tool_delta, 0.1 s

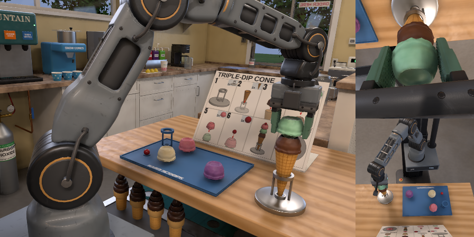R 268 184 618, 0 100 0, 84 0 -54, 57. Base. Camera 374, 1 26 96, 100 -4 0

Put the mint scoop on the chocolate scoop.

R499500501500500500498 B500500500
